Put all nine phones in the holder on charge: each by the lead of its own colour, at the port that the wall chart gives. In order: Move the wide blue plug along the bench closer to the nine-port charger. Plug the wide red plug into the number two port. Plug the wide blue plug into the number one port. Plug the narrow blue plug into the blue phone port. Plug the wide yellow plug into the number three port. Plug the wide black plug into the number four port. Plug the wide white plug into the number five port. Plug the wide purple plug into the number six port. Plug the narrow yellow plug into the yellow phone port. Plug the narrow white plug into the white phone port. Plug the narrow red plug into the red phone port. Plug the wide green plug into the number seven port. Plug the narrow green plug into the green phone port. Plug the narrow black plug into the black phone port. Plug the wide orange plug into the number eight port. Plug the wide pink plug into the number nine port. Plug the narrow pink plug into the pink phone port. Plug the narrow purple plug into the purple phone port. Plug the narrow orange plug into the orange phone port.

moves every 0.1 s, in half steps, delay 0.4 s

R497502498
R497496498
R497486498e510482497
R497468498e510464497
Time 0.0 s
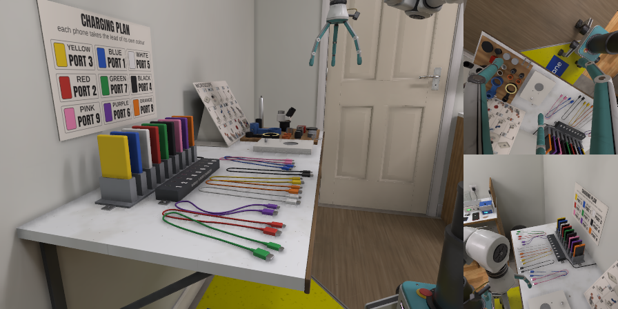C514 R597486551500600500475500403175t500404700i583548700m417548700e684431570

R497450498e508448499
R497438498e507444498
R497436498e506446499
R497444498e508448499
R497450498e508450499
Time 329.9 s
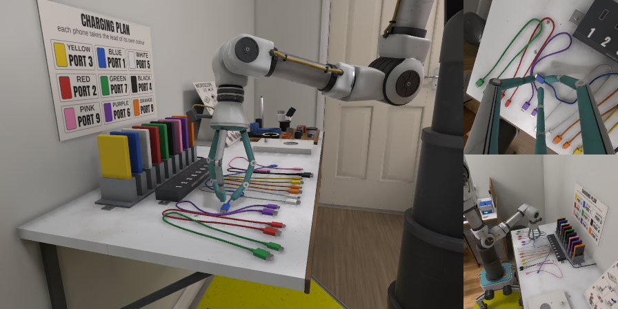C514 R496560403496599486528514595023t500480699i516509699m485508700e590501424

R503500500
hold
hold
Ri502501500m498502500
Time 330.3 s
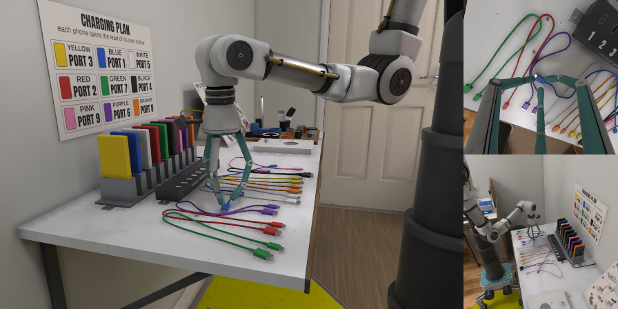C514 R495560402502600507529493595023t500480699i516509699m485508700e583500419

hold
Rm498501500
hold
hold
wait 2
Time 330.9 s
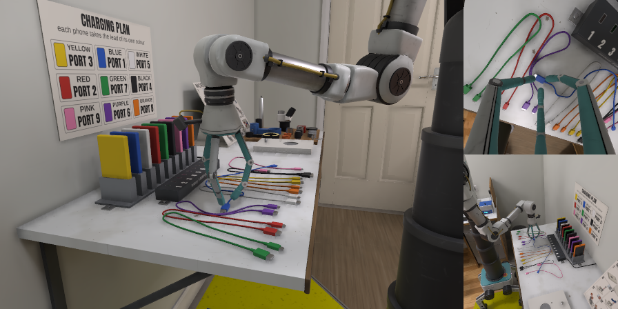C514 R496560402502600507529493595027t500480699i517510699m483510700e583500419

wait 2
R502510504e492498507
R502520504
R502524504
R502520501499502502500
R503514500
R501510498
R501508498
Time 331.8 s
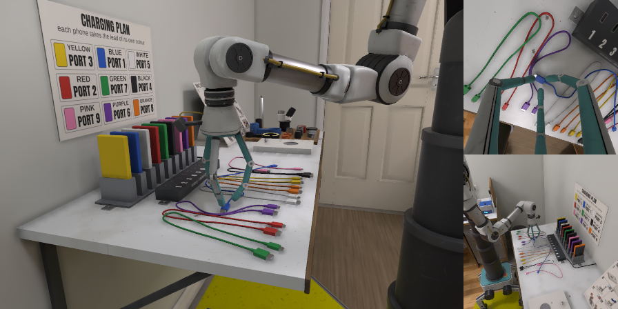C514 R496562402502600507529493595027t500480699i517510699m483510700e583500420

R501506498
hold
R502504501
Rt500499501
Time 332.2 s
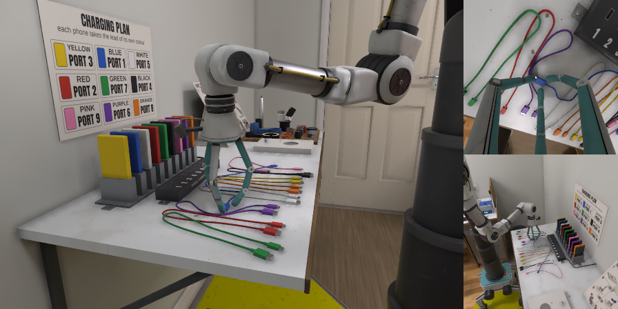C514 R495565402502600506530493595027t500480699i517510699m483510700e583500420

hold
Rt500498501
R503504502i496498501m504498500
hold
Rt500498500i496498500m504497500
Ri497498499m503498500
Rt500498500m505497499
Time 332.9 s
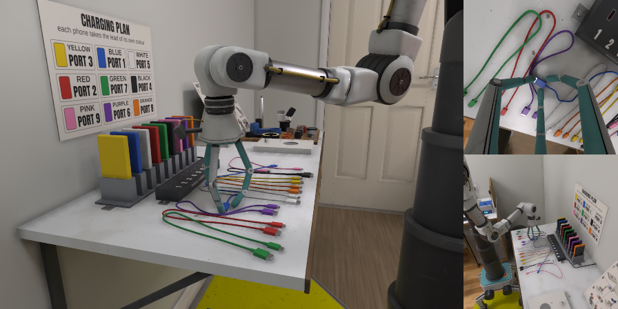C514 R495565402502600506530494595024t500480700i516509700m485509700e583500419

Ri497499499m506497498
Ri495499499m507497498
Rt500500501i493499499
Rt500501501m507498498
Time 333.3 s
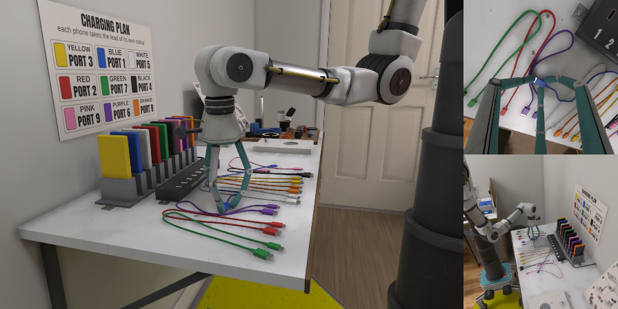C514 R495565402502600506530494595021t500479699i514507700m487507700e583500420

Rt500503501i492500498
hold
hold
hold
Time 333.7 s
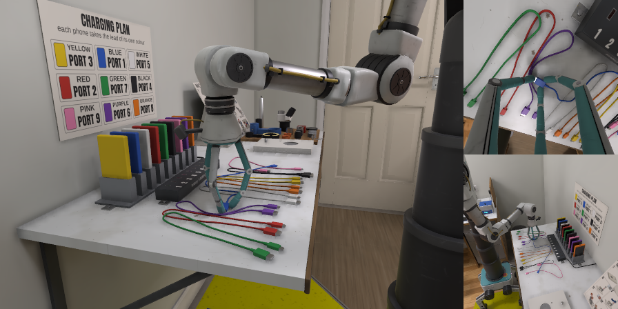C514 R495565402502600506530494595020t500479700i513507700m488507700e583500419

R503504502499500502500
R504504505496500502500
R504502505490500503500
R504502508485500504500
R504500508481500506500
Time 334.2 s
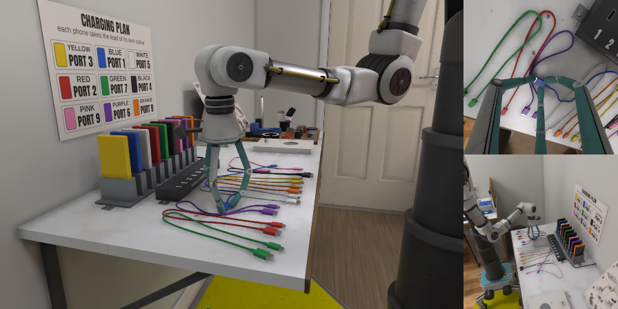C514 R495565402502600506530494595019t500481700i512508700m487507700e583500420

R506500509477500508500t500498499i499498499m502499499
R506498509476500509500i498497499m504499499
R504498508474500508500i497497498m505499498
R504498508474500508500i495499498m506499498
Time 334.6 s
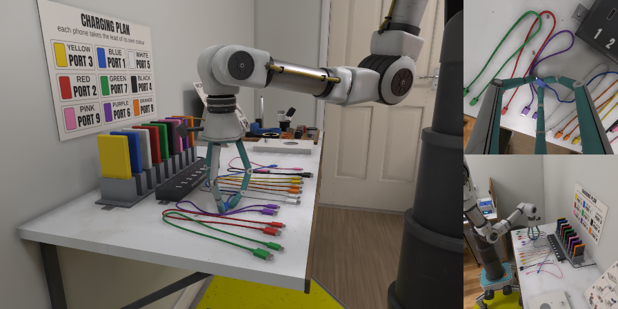C514 R495565402499600498530502595019t500481700i512507700m487507700e586501421

R504500508474500508500t500501500i494500498m507500498e517500520
R506500509474500508500i492502499
R503498510474500508500
R506500509474500508500
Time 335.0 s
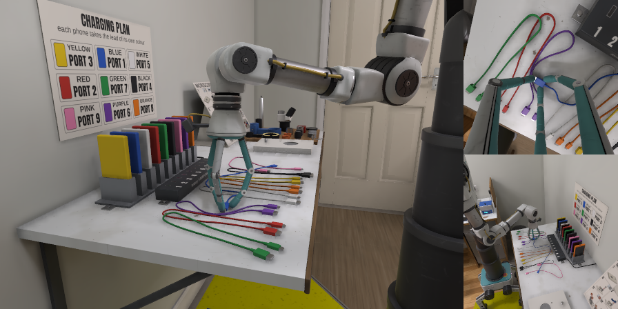C514 R495564402495598483530517594020t500479700i513505699m488506699e591501424

R504502508474500508500
R504502508474500508500
R504502508474500508500
R504504508473500510500
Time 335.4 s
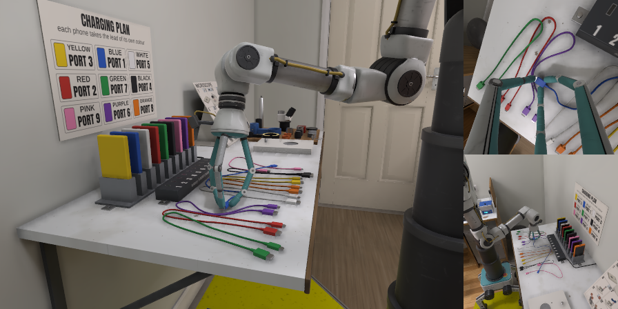C514 R496564402491595470529531591020t500480700i513508700m488507699e595502427

R506504509473500510500
R506504509474500508500
R504504508476500509500
R504504508477500508500
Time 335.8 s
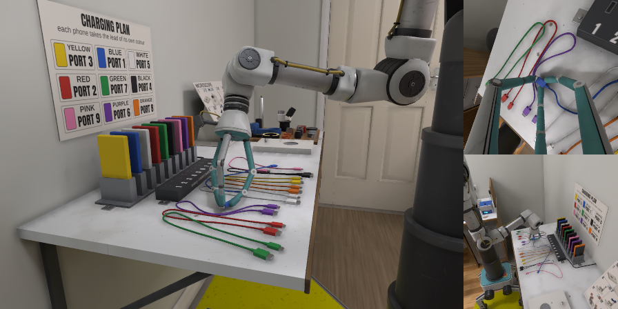C514 R496563402486588455527548584020t500480700i513508700m488507699e598502429

R504504505480500507500
R504502505484500505500
R503504502489500504500
R502502504493500502500
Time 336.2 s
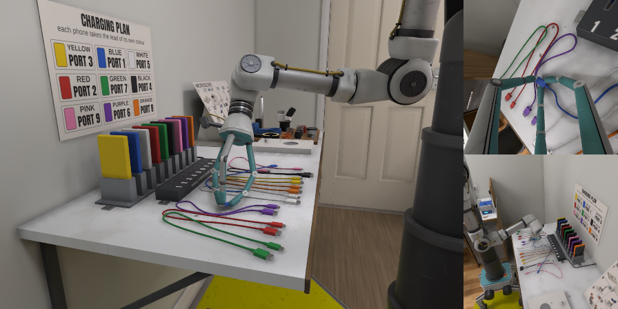C514 R496563403482579442524561576020t500480700i513508700m488507699e601501431

hold
hold
hold
Ri498497499m501500500
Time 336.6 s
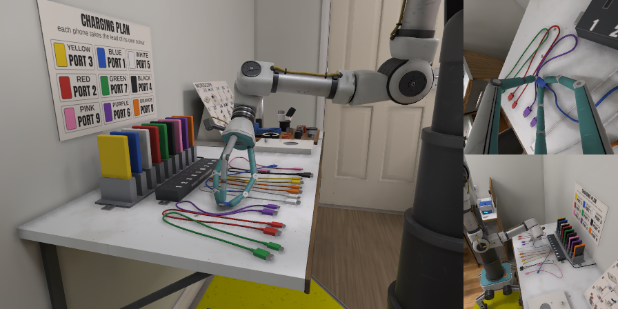C514 R496563403480574436522567571020t500480700i513508700m488507699e601501431

Ri496496498
Ri495495497m502500500
Ri493496497m504500500
Ri492498498m506499499
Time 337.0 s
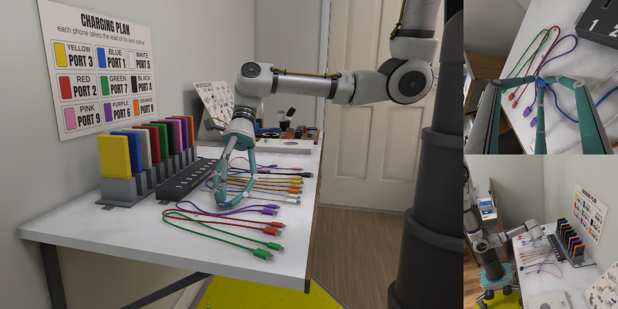C514 R496563403480574436522568570020t500480700i513508700m488507700e601501432

Ri492501499m508498498
hold
Rt500505500i500504501m503499498
Ri501505501m505499498
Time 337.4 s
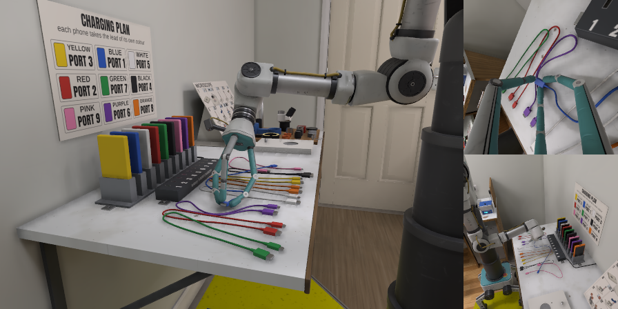C514 R496563403480574436522568570019t500480700i512504699m486507701e601501432

Rt500506500i500505500m506499497
Rt500505500i497502499m507499498
Ri494498498m507498498
Ri492494497m506499499
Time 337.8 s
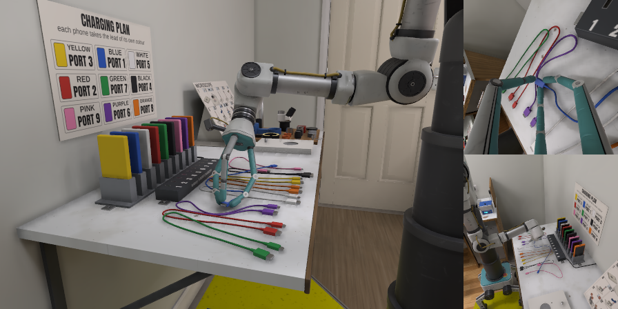C514 R496563403480574436522568570018t500483700i513507700m487507700e601501432

hold
hold
hold
hold
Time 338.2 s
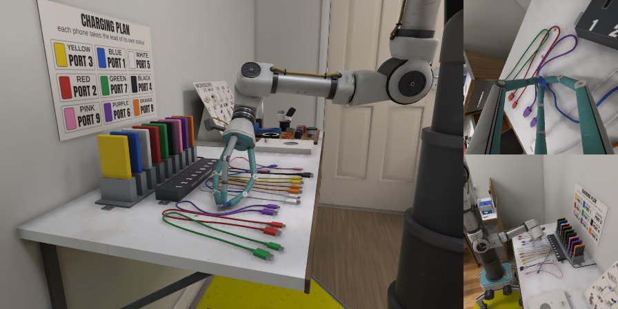C514 R496563403480574436522568570014t500489700i515510701m490506699e601501431

R503494500
R503486500
R502480501
R503480502
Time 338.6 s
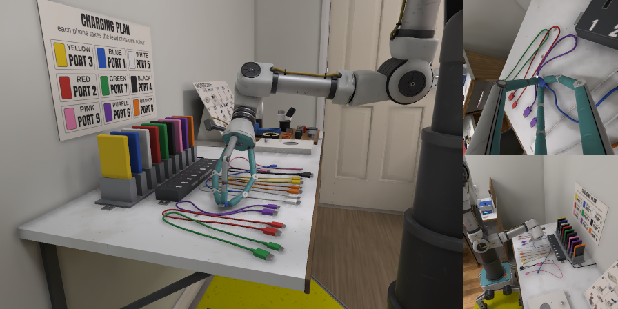C514 R496563403480574436522568570013t500489700i514507700m489506699e601501431

R503480502
R502482501
R502488501
hold
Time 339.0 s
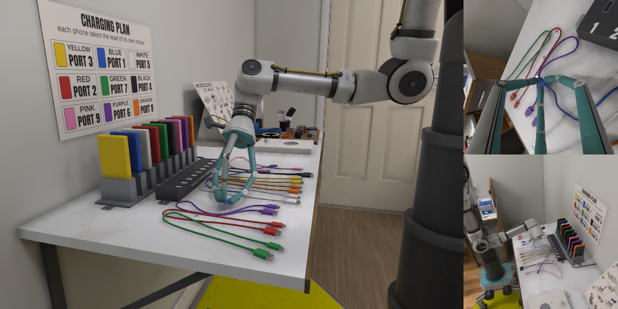C514 R496561403479574436522567570013t500489700i514507700m489506699e601501432

hold
hold
Rt500504500i496500500m500501500
Ri494499499
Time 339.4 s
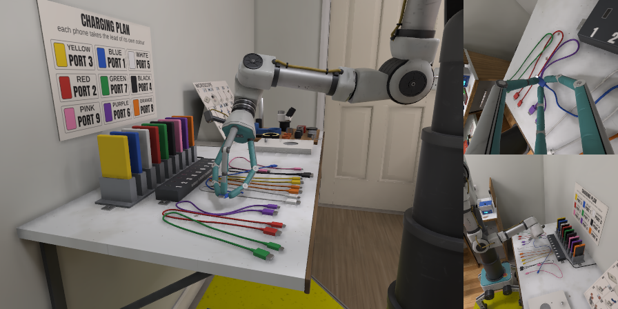C514 R496558403480574436522567570013t500489700i514507700m489506699e602501432

Ri492499499
Ri491498498m503499500
Ri492498497m506498499
Rm509497497
hold
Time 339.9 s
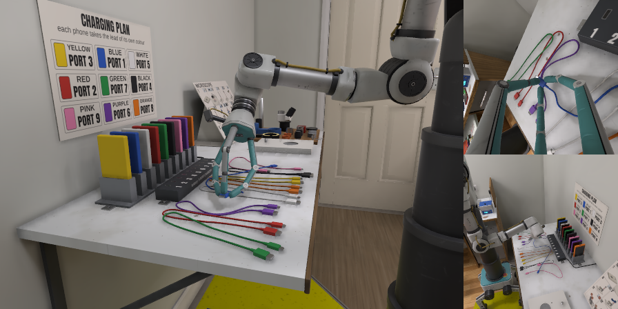C514 R496558403480574436522568570012t500493700i512507700m486508700e602501432

hold
hold
Rt500510496i501501500m505500499
Rt500511495m507499498
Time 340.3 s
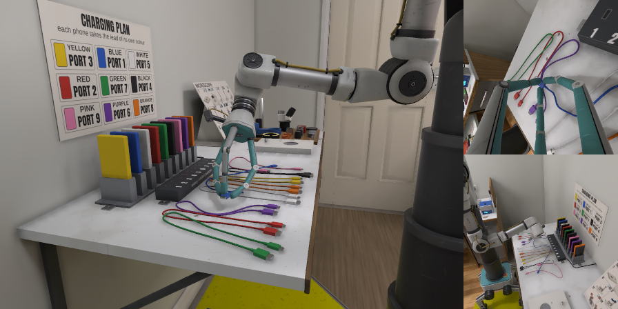C514 R496558403480574436522568570011t500493700i510506699m486507700e602501432

Rt500511496i501500500m509499498
Ri497499499m509497497
Rt500500501i494497498m508496497
Rt500494503i491496498m507494497
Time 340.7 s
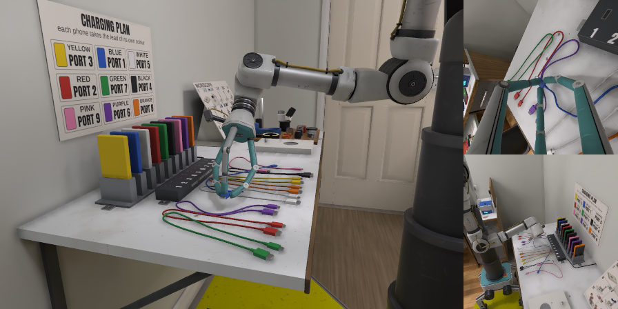C514 R496558403480574436522568570008t500499697i513507700m487508700e602501432

hold
hold
hold
hold
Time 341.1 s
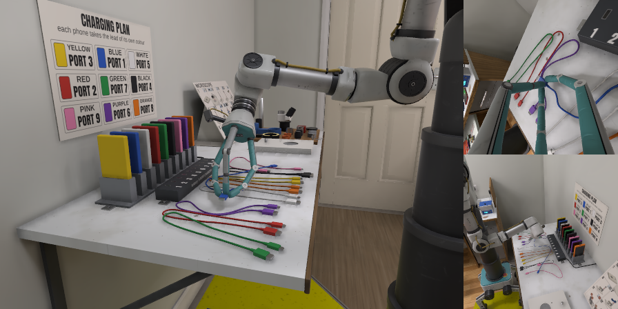C514 R496558403480574436522568570008t500502696i515507700m489506699e602501432

R502500501t500499499i496500498m500504500
Ri493500497m499507501
Ri491500497m500508501
Ri491500497m503505500
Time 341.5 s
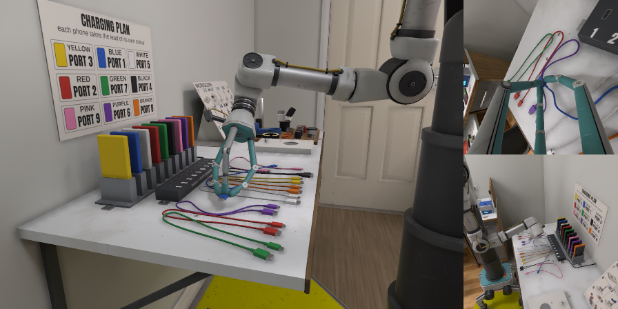C514 R496558403480574436522568570006t500499698i514507700m489504699e602501432

Ri493499498m507498498
Ri496499500m511491497
hold
Rt500501501i505500502m498497501
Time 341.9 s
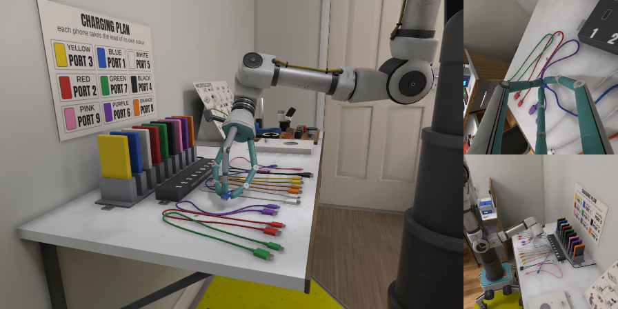C514 R496558403480574436522568570010t500498697i509507698m485513701e602501432

Rt500496503m495500501
Rt500496502
Ri501500500
hold
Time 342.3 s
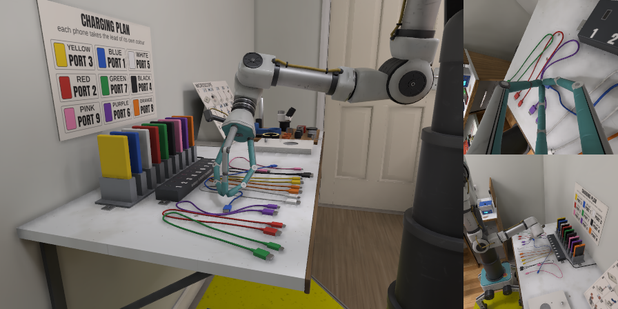C514 R496558403480574436522568570001t500497697i507507699m494506699e602501432

hold
hold
hold
hold
hold
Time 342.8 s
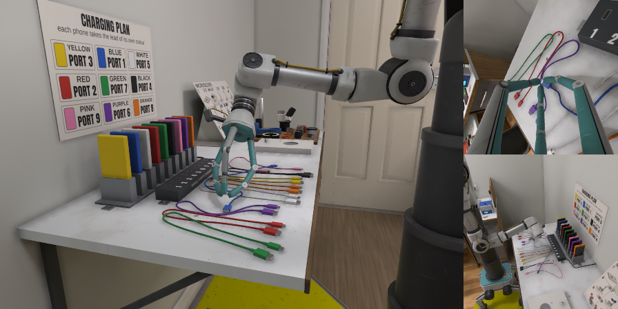C514 R496558403480574436522568570006t500493700i509506700m491505700e602501432

hold
Ri498499500m502499500
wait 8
Rt500487500i508504500m492505500
hold
hold
Rm498501500
hold
hold
hold
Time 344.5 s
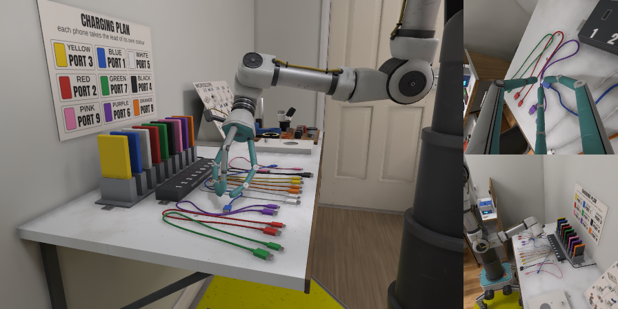C514 R496558403480574436522568570026t500481700i517509700m483510700e602501432

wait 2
R502500497515498496500
R503500492528494493500
R501500488539492492500
R501502488542492491500
R501502488542492491500
R501502488542492491500
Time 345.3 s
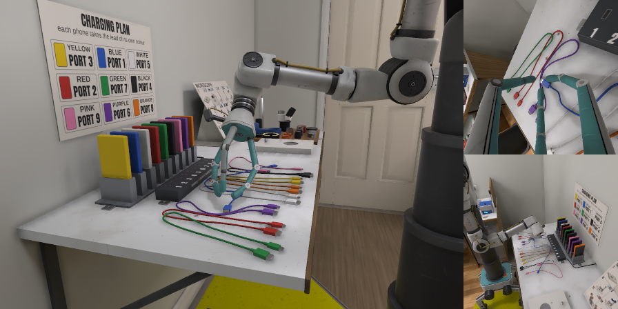C514 R496558403483580443522560577026t500480700i517510700m483510700e601501432

R501502488542492491500
R502502487543492490500e454498491
R500502487543492490500
R501504488542492491500
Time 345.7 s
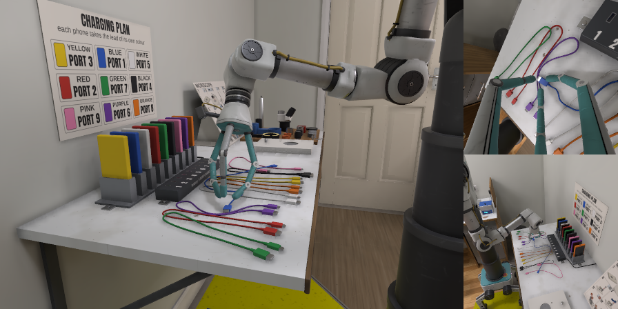C514 R496559402489591461521541589026t500480700i517510700m483510700e597501430

R501504488542492491500
R502504487539492492500
R502504491529494494500
hold
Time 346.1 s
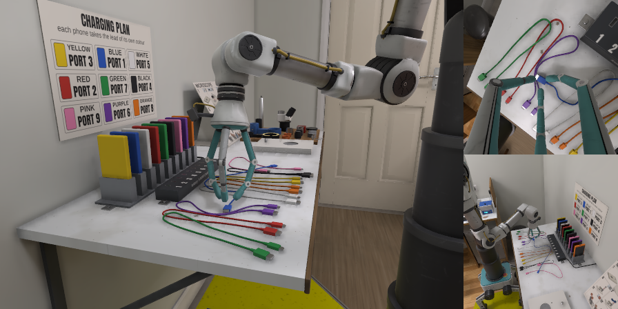C514 R497560401496599484518516597026t500480700i517510700m483510700e590501428

hold
hold
hold
R503512502500502500500
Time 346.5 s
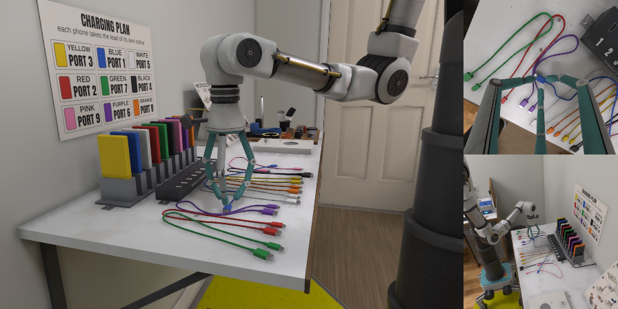C514 R497560401500600503515497599026t500480700i517510700m483510700e584500425

R503520502500504500500
R503524502
R503520502
R503514502
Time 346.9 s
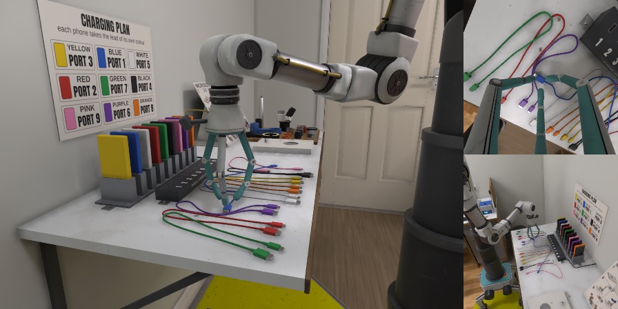C514 R497561401500600503515497599026t500480700i517510700m483510700e584500425

R502510501
R503510500
R503510500t500499500
hold
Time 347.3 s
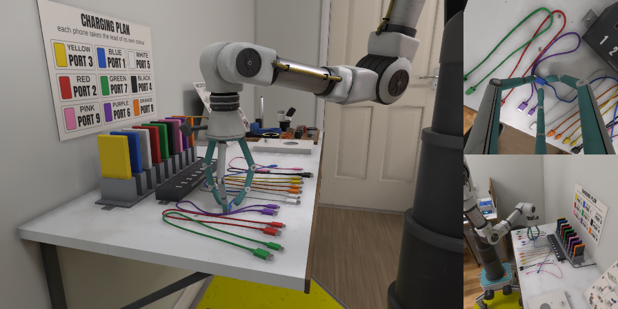C514 R497564401500600503517497599026t500480699i517510700m483510700e585500425

hold
hold
Ri496498500m504497500
Rt500499501
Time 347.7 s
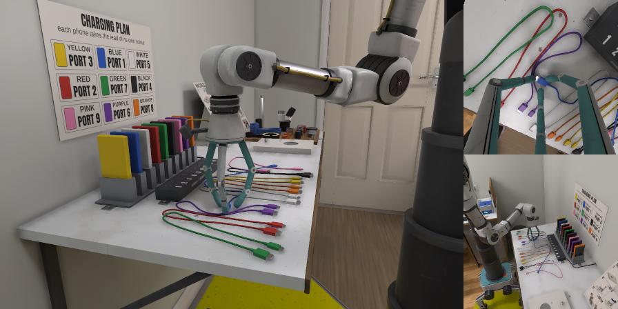C514 R497565401500600503517497599026t500480699i517510700m483510700e585501424

Ri496498500m504497500
Ri497498500m503499500
Ri496498500
Ri495497499m503499499
Rt500499500i494497499m505499499
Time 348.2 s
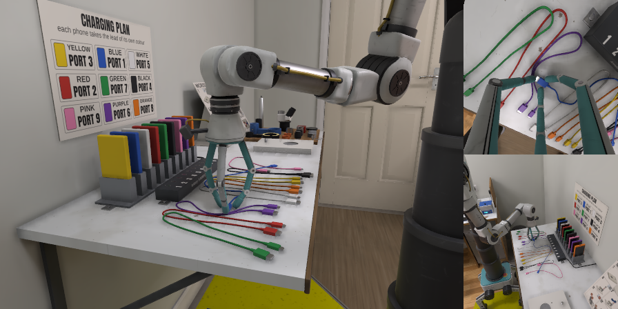C514 R497565401500600503517497599021t500481699i514508700m486508700e585501424

Ri493497498m506498498
Ri493498498m507498498
Rt500499500i494499498m507498498
Rm507499498
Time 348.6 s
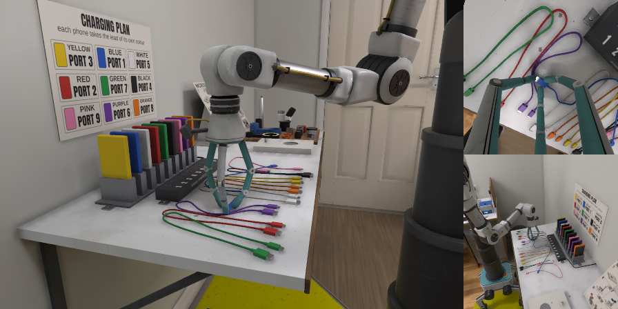C514 R497565401500600503517497599020t500480700i513507700m487507700e585501424

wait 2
R501502498503500500500
R501502498506500499500
R501502498503500500500
R502502501497500500500
R502502504489500502500
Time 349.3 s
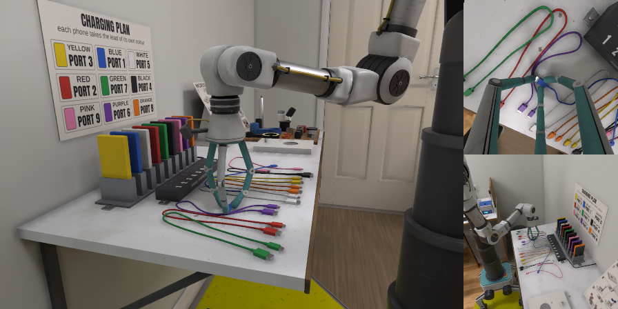C514 R497565401500600504517496599019t500480699i512507700m488507700e585501424

R504502505485500504500
R504500508479500504500e511500518
R504500508476500505500e513500522
R503500510474500505500
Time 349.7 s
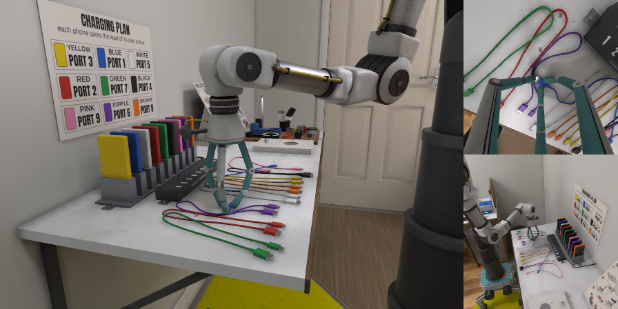C514 R497565401501600504517496599019t500480699i512507700m488507699e585501424

R503502510472500504500
R503502510472500504500
R503502510472500504500
R503502510471500506500
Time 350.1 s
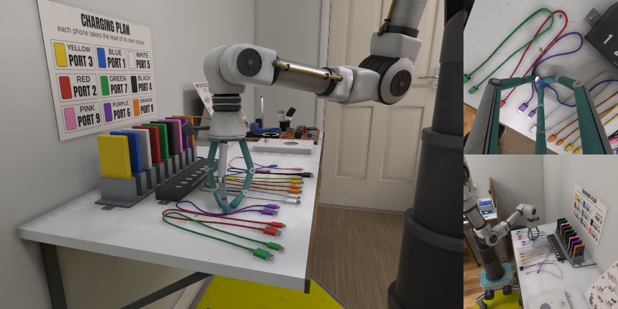C514 R497565401498600492517508598019t500479699i512507700m489507699e588501428

R504502508471500506500
R504502508472500504500
R504504508472500504500
R503504510472500504500
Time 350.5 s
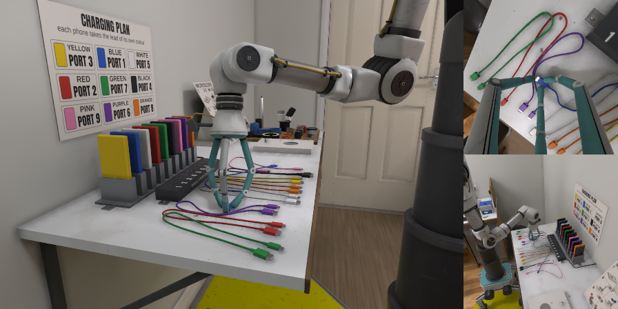C514 R497564402496596474516527595018t500479699i512507700m489506699e592501431

R503506510472500507500
R504506508474500505500
R504506508472500504500
R504506508472500504500
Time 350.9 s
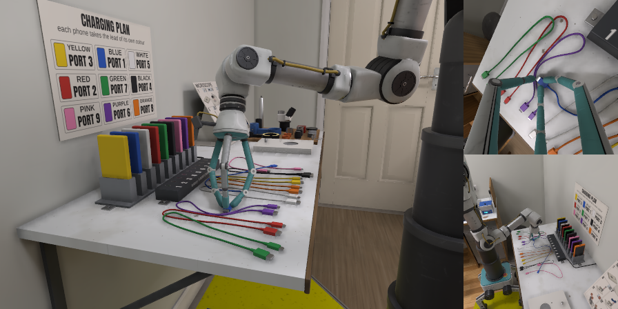C514 R497564402493591458515542589017t500479699i511506699m490506699e595501433

R504506508472500504500
R504506505475500504500
R504506505479500504500
R502506504483500502500
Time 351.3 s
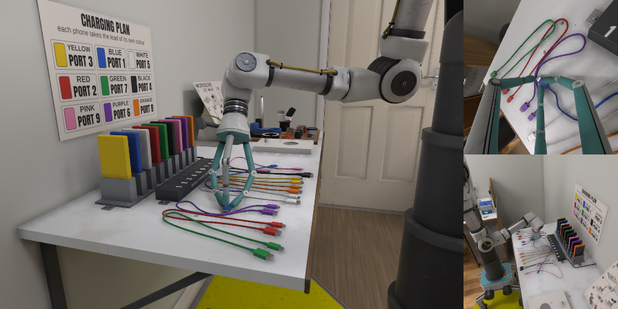C514 R497564402491583446514555582016t500479699i511506699m490505699e596501435

R502504504488500503500
hold
hold
hold
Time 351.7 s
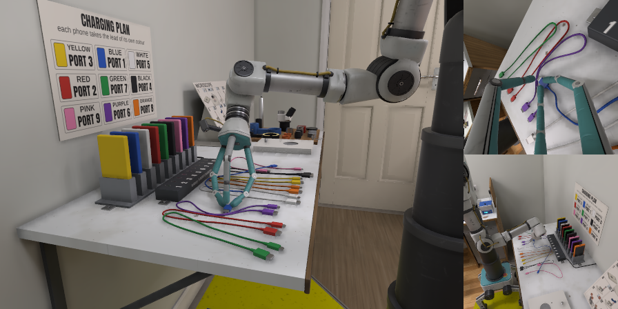C514 R497564402489575434513567574016t500479699i511505699m490505699e597500436

Rt500501500i504502499m496502499
Ri503502499m497502499
hold
Ri505503501m495503501
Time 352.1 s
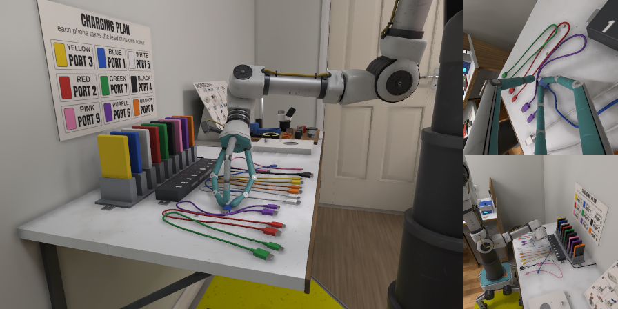C514 R497564402488572431512570571016t500479699i511505699m490505699e596500437

Ri504502501m496502501
Rm497502501
Ri501501500
hold
